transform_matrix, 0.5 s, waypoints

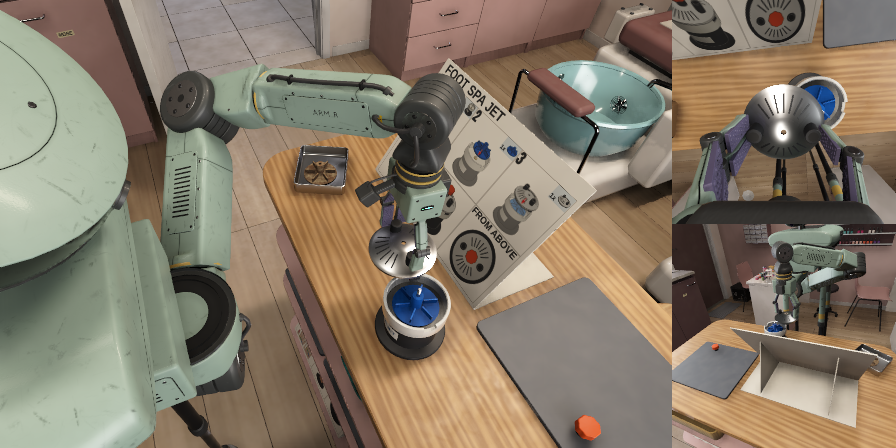R 570 57 189, 0 1 -100, -11 -99 -1, 85. Base. Camera 294 -310 752, 25 60 -76, 92 -39 0
matrix: 0.994 -0.111 0.001 0.570 -0.111 -0.994 0.005 0.057 0.000 -0.005 -1.000 0.189; gripper: 0.085
base: 0.000 0.000 0.000

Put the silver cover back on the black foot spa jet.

matrix: 0.994 -0.112 0.001 0.571 -0.112 -0.994 -0.001 -0.005 0.001 0.001 -1.000 0.179; gripper: 0.076
